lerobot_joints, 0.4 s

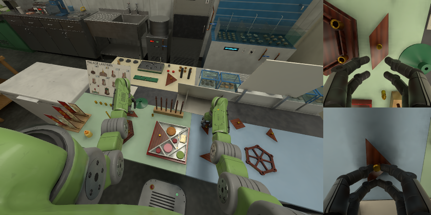R joints 2 26 19 46 144 111 55, 607 -214 877, 0 0 -100, 5 100 0, 9, tips 18 -12 145, 18 12 145, -18 5 145, -18 -5 145. L joints 20 18 44 33 141 117 -60, 571 379 932, -1 -1 -100, 100 0 -1, 30, tips 18 23 146, 18 -23 146, -18 -23 147, -18 23 147. Torso joints 817. Base. Camera 108 19 1656, 59 14 -79, 24 -97 0
{"right_j1.pos": 1.8, "right_j2.pos": 26.1, "right_j3.pos": 18.9, "right_j4.pos": 46.3, "right_j5.pos": 143.9, "right_j6.pos": 111.0, "right_j7.pos": 55.1, "right_grip.pos": 7, "right_thumb_x.pos": 18.3, "right_thumb_y.pos": -12.1, "right_thumb_z.pos": 145.3, "right_index_x.pos": 18.4, "right_index_y.pos": 12.4, "right_index_z.pos": 145.3, "right_middle_x.pos": -18.4, "right_middle_y.pos": 4.5, "right_middle_z.pos": 144.5, "right_ring_x.pos": -18.4, "right_ring_y.pos": -4.6, "right_ring_z.pos": 144.6, "left_j1.pos": 20.4, "left_j2.pos": 17.6, "left_j3.pos": 44.1, "left_j4.pos": 33.2, "left_j5.pos": 140.8, "left_j6.pos": 117.3, "left_j7.pos": -59.9, "left_grip.pos": 24, "left_thumb_x.pos": 17.9, "left_thumb_y.pos": 22.8, "left_thumb_z.pos": 146.0, "left_index_x.pos": 18.4, "left_index_y.pos": -23.4, "left_index_z.pos": 146.4, "left_middle_x.pos": -18.4, "left_middle_y.pos": -22.8, "left_middle_z.pos": 146.7, "left_ring_x.pos": -18.4, "left_ring_y.pos": 22.9, "left_ring_z.pos": 146.5, "t1.pos": 817.1, "forward.pos": 0.0, "left.pos": 0.0, "turn_left.pos": 0.0}

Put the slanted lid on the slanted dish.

{"right_j1.pos": 1.8, "right_j2.pos": 26.0, "right_j3.pos": 19.0, "right_j4.pos": 46.4, "right_j5.pos": 143.8, "right_j6.pos": 111.2, "right_j7.pos": 55.0, "right_grip.pos": 0, "right_thumb_x.pos": 18.3, "right_thumb_y.pos": 17.6, "right_thumb_z.pos": 126.8, "right_index_x.pos": 18.4, "right_index_y.pos": -29.6, "right_index_z.pos": 116.3, "right_middle_x.pos": -18.4, "right_middle_y.pos": -33.8, "right_middle_z.pos": 113.9, "right_ring_x.pos": -18.4, "right_ring_y.pos": 33.8, "right_ring_z.pos": 113.9, "left_j1.pos": 21.8, "left_j2.pos": 22.7, "left_j3.pos": 36.1, "left_j4.pos": 31.3, "left_j5.pos": 144.8, "left_j6.pos": 109.5, "left_j7.pos": -57.1, "left_grip.pos": 24, "left_thumb_x.pos": 17.9, "left_thumb_y.pos": 22.7, "left_thumb_z.pos": 146.0, "left_index_x.pos": 18.4, "left_index_y.pos": -23.9, "left_index_z.pos": 146.5, "left_middle_x.pos": -18.4, "left_middle_y.pos": -22.0, "left_middle_z.pos": 147.1, "left_ring_x.pos": -18.4, "left_ring_y.pos": 23.5, "left_ring_z.pos": 147.1, "t1.pos": 817.1, "forward.pos": 0.0, "left.pos": 0.0, "turn_left.pos": 0.0}
